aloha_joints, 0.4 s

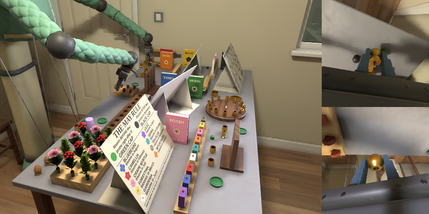R joints 62 34 -96 96 -94 88 -128, 608 -111 116, -46 -8 -88, 18 -98 0, 36. L joints 43 65 -74 79 75 -60 13, 692 642 52, 0 0 -100, 3 100 0, 24. Torso joints 935. Base. Camera 1042 -1546 750, -9 88 -47, 99 11 0
[0.757, 1.129, -1.288, 1.374, 1.306, -1.048, 0.233, 0.22, 1.076, 0.594, -1.672, 1.667, -1.642, 1.530, -2.226, 0.33, 0.935, 0.000, 0.000, 0.000]

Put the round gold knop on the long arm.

[0.693, 1.155, -1.286, 1.416, 1.289, -0.997, 0.355, 0.13, 1.079, 0.472, -1.571, 1.621, -1.553, 1.491, -1.862, 0.24, 0.935, 0.000, 0.000, -0.001]
